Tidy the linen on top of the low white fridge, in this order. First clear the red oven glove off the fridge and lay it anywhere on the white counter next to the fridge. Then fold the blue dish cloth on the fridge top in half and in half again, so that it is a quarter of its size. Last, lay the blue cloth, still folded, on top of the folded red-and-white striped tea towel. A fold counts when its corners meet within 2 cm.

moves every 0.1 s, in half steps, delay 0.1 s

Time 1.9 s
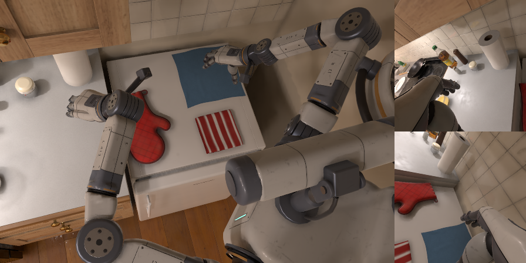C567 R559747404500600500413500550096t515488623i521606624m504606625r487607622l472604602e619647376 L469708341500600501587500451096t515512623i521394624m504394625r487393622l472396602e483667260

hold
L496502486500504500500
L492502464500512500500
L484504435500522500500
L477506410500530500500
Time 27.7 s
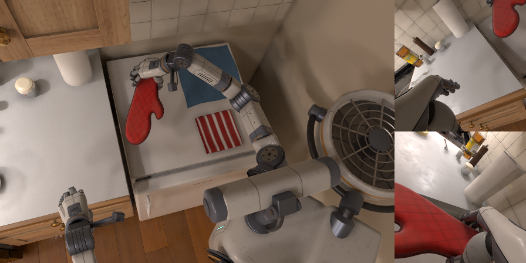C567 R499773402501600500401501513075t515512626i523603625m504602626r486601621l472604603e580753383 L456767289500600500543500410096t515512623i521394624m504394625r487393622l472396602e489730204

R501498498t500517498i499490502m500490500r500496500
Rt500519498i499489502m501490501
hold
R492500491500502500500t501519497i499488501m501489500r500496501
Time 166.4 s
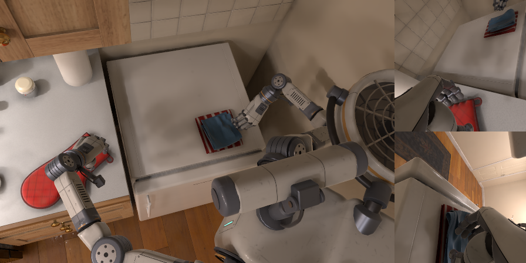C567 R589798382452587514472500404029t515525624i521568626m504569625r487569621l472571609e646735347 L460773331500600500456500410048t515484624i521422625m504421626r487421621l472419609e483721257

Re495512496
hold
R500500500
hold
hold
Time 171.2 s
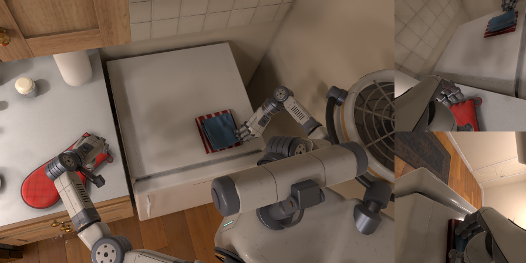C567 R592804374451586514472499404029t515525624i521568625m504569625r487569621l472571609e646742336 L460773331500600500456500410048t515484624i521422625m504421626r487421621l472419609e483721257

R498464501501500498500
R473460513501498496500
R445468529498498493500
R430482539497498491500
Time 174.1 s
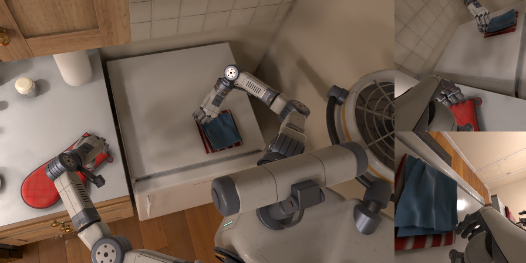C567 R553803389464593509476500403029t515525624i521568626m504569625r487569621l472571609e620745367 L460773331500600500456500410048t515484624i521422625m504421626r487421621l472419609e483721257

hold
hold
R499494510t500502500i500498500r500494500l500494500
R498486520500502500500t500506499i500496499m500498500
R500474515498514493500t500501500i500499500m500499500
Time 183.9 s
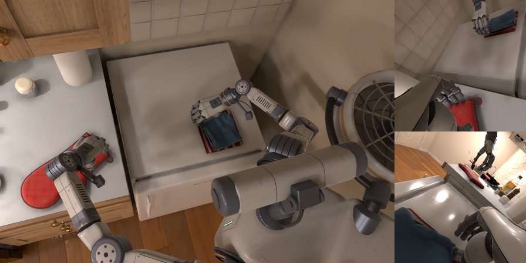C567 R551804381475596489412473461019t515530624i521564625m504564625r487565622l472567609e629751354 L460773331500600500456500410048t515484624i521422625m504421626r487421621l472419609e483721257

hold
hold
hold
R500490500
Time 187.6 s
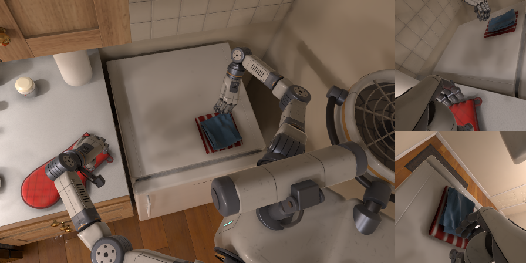C567 R572798399473596497508499400029t515525624i521569625m504569625r487569622l472571609e617736375 L460773331500600500456500410048t515484624i521422625m504421626r487421621l472419609e483721257

R505502506
hold
hold
R504502499499504502500
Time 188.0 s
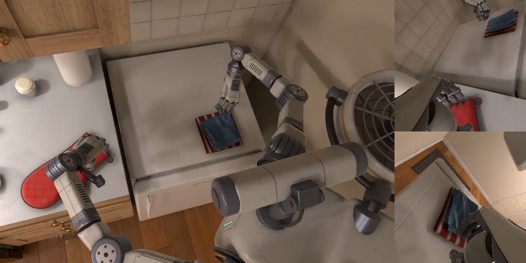C567 R573799401472596496513500401029t515525624i521569625m504569625r487569622l472571609e615736376 L460773331500600500456500410048t515484624i521422625m504421626r487421621l472419609e483721257

R511504497501510504500
R518504497502518509500
R522502496501524511500
R525502495501526511500e546486480
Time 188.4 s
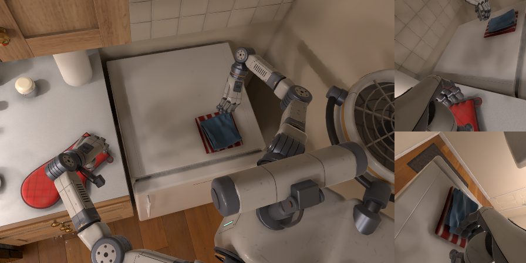C567 R575800400468595499506500400029t515525624i521569625m504569625r487569622l472571609e620735374 L460773331500600500456500410048t515484624i521422625m504421626r487421621l472419609e483721257

R523504494501524511500
R525504495501526511500
R525504495501524511500
R518508495500518508500
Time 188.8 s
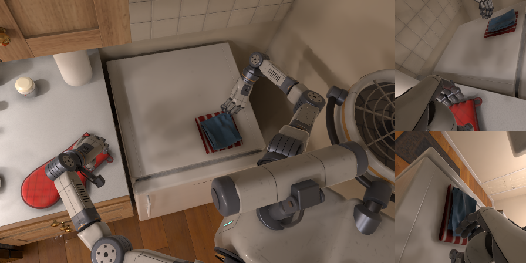C567 R580800400461592506486501401029t515525624i521569625m504569625r487569622l472571609e629734369 L460773331500600500456500410048t515484624i521422625m504421626r487421621l472419609e483721257

R510514495500514506500
R504516495
R501514496
R499512498
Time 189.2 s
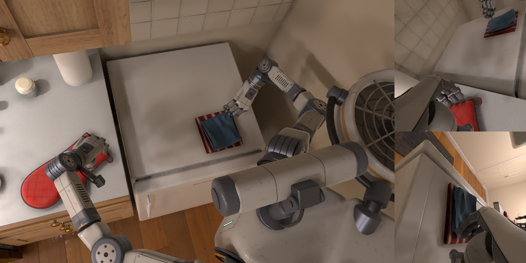C567 R582803399458590511475500403029t515525624i521569625m504569625r487569622l472571609e633736364 L460773331500600500456500410048t515484624i521422625m504421626r487421621l472419609e483721257

R496508499
hold
hold
hold
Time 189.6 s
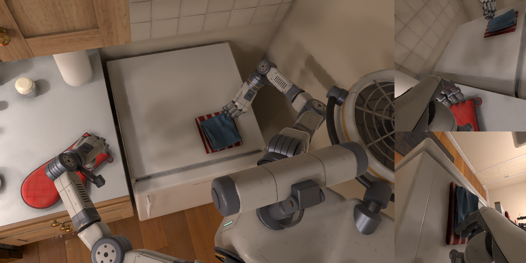C567 R582804398458590511476500403029t515525624i521569625m504569625r487569622l472571609e633737364 L460773331500600500456500410048t515484624i521422625m504421626r487421621l472419609e483721257

R500502500
hold
R502502501
hold
R498502501
R493502502
R491502503
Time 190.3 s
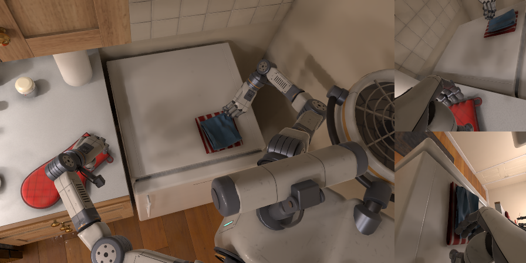C567 R582805398458590511476500403029t515525624i521569625m504569625r487569622l472571609e632737364 L460773331500600500456500410048t515484624i521422625m504421626r487421621l472419609e483721257

R489502503i500500501
hold
hold
hold
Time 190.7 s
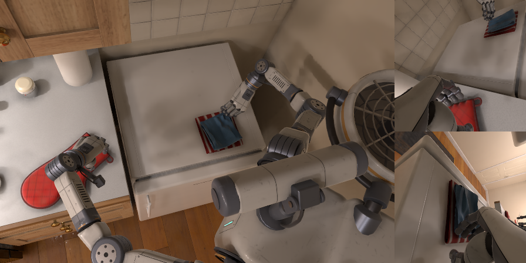C567 R580804399458590511476500403029t515525624i521568626m504569625r487569622l472571609e631737365 L460773331500600500456500410048t515484624i521422625m504421626r487421621l472419609e483721257

R496502501
R491502502
R489502503
R489502503
Ri501502500
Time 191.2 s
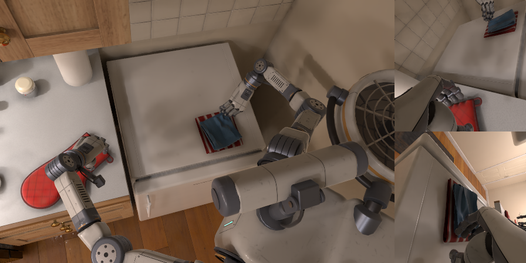C567 R579804399458590511476500403029t515525624i521568626m504569625r487569622l472571609e631737365 L460773331500600500456500410048t515484624i521422625m504421626r487421621l472419609e483721257

hold
hold
R500494500
R500488500
R494482505501494498500
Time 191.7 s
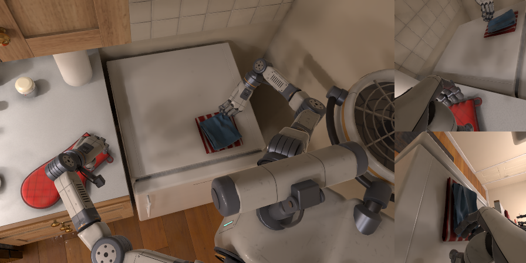C567 R578804399458590511476500403029t515525624i522569626m504569625r487569622l472571609e631737365 L460773331500600500456500410048t515484624i521422625m504421626r487421621l472419609e483721257

R488480507500486494500i499499500
R480480511498480491500
R478482512499476489500
R477482514499474489500
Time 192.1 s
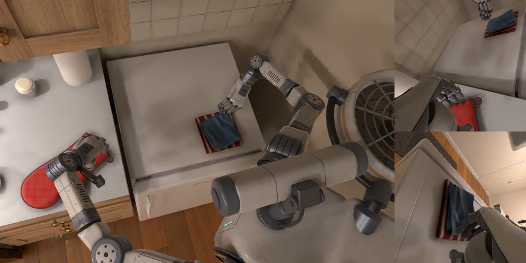C567 R576800400461592507485501401029t515525624i521569626m504569625r487569622l472571609e627735370 L460773331500600500456500410048t515484624i521422625m504421626r487421621l472419609e483721257

R477484514499476489500
R480486511501480490500
R485490508500486494500
R493496504499492498500
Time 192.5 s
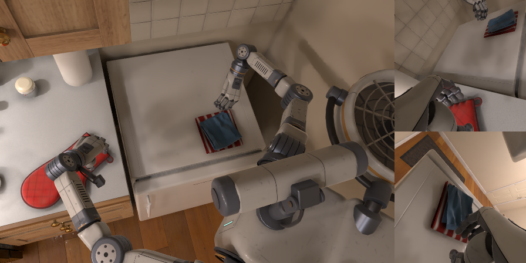C567 R571797403468595500503501400029t515525624i521569626m504569625r487569622l472571609e618734376 L460773331500600500456500410048t515484624i521422625m504421626r487421621l472419609e483721257

hold
R500500500
hold
R500500500
R503504497500504500500
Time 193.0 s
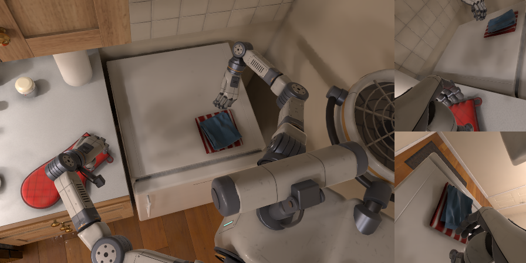C567 R571796403469595498506500400029t515525624i521569626m504569625r487569622l472571609e615734377 L460773331500600500456500410048t515484624i521422625m504421626r487421621l472419609e483721257

R506510494500508500500
R509516490501514502500
R510520488501516504500e531496488
R509522490501514504500
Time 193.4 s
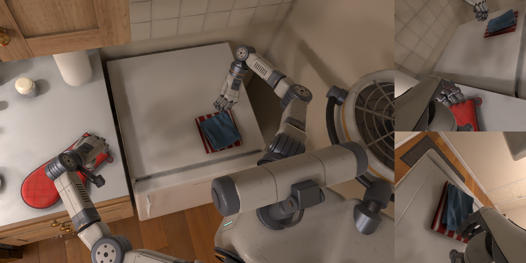C567 R572799402468595501499501400029t515525624i521569626m504569625r487569622l472571609e618734375 L460773331500600500456500410048t515484624i521422625m504421626r487421621l472419609e483721257

R506520494499510504500
R504518495
R501516498500502500500
R500512500
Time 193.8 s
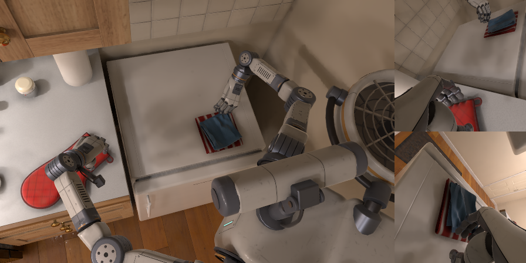C567 R573803400466594503493500400029t515525624i521569626m504569625r487569622l472571609e621735373 L460773331500600500456500410048t515484624i521422625m504421626r487421621l472419609e483721257

R500508500
R500504500
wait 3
R502502501
R504502499
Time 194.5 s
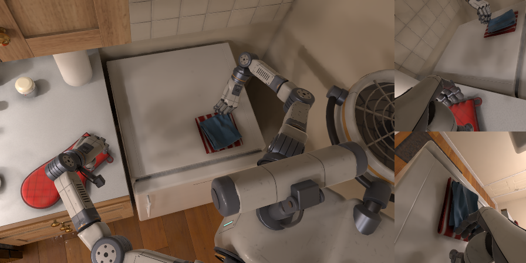C567 R573804400466594503492500400029t515525624i521569626m504569625r487569622l472571609e621736373 L460773331500600500456500410048t515484624i521422625m504421626r487421621l472419609e483721257

R504500499
R506500500
R506502500
R504500499
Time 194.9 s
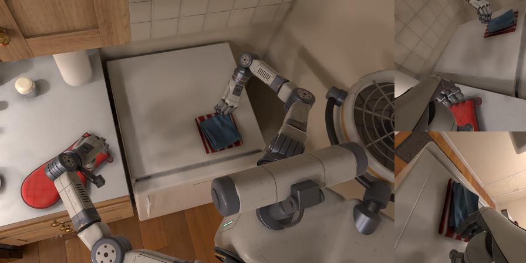C567 R574804400466594503492500400029t515525624i521568626m504569625r487569622l472571609e621736373 L460773331500600500456500410048t515484624i521422625m504421626r487421621l472419609e483721257

hold
Ri501501500
hold
Rt500494500i500507499m500506500r500507500l500507500
R499490502t500488500i500514499m500511500r500512500l500511500
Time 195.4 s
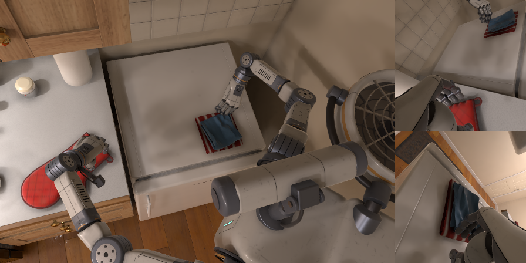C567 R575804400466594503492500400029t515525624i521569625m504569625r487569622l472571609e622736373 L460773331500600500456500410048t515484624i521422625m504421626r487421621l472419609e483721257

R499480502i500513500
R494468505i500506500m500506500l500506500
R483462507501498496500
R463466512507492490500i500498500
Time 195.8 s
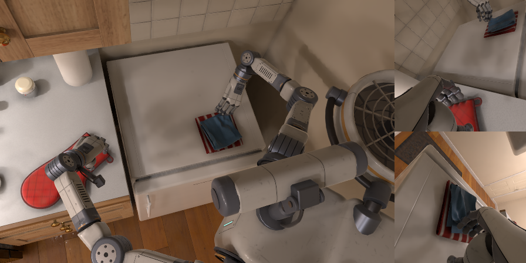C567 R574800401466594503492501400052t515514624i521582625m504580625r487580622l472582610e623734373 L460773331500600500456500410048t515484624i521422625m504421626r487421621l472419609e483721257

R445476515513486483500
R437478516517486480500
R430478518517486478500
R430478518517486478500
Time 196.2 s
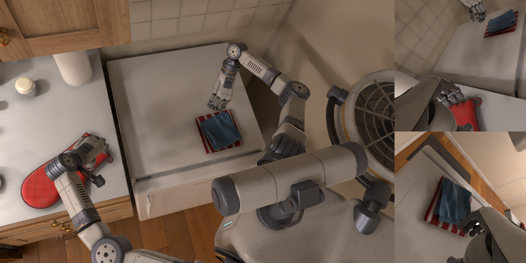C567 R564794404477597509501509400052t515513624i521580625m504580625r487581622l472583610e614733378 L460773331500600500456500410048t515484624i521422625m504421626r487421621l472419609e483721257

R430478518518486481500
R438478517515486484500
R450482514512490487500
R462488509509492490500
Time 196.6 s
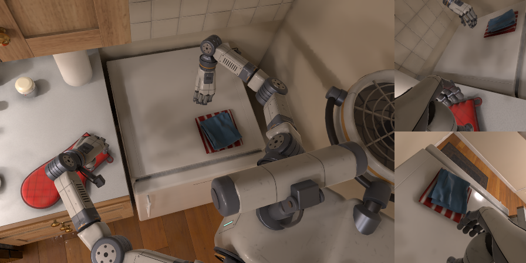C567 R550790408490598519514520403052t515513624i521580625m504580625r487581622l472583610e596735381 L460773331500600500456500410048t515484624i521422625m504421626r487421621l472419609e483721257

R473492506507494492500
R486496504
R496498501e499492504
hold
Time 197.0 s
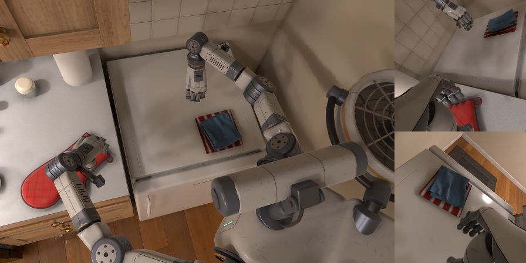C567 R544788410495597524520524405052t515513624i521580625m504580625r487581622l472583610e587734381 L460773331500600500456500410048t515484624i521422625m504421626r487421621l472419609e483721257

hold
hold
hold
hold
